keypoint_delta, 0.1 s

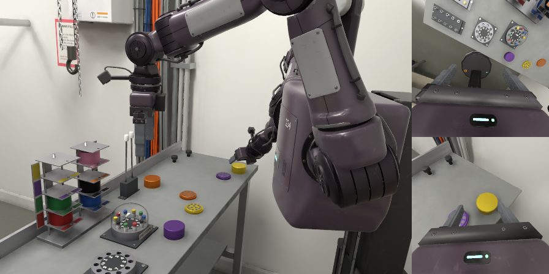R 184 550 1490, -30 62 73, 93 0 38, 80. L -124 253 769, 0 100 0, 1 0 100, 110. Base. Camera 1424, 2 29 96, 100 -6 0

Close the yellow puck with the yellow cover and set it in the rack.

R512499527498504492497504496 L500500500 B500500500
